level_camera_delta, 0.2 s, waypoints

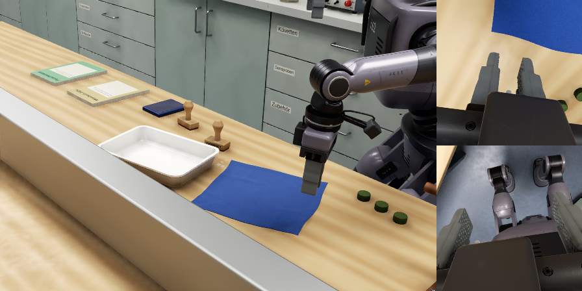R 265 287 1490, 0 100 0, 3 0 100, 94. L 197 508 937, -5 100 3, 37 0 93, 24. Camera 610, 2 42 91, 100 -4 0

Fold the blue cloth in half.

R500500500500500500500 L491519482500504501500
